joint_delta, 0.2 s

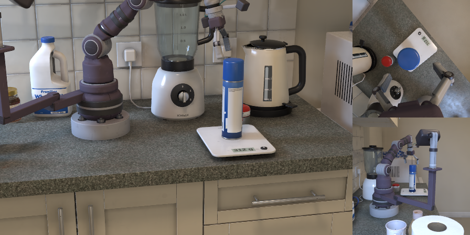R joints -16 39 -5 44 -34 81 28, 346 114 246, 24 8 -97, 31 -95 0, 92. Camera 1094 -1198 571, -54 78 -31, 82 57 -1

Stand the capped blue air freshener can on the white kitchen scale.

R491416475591465491519500
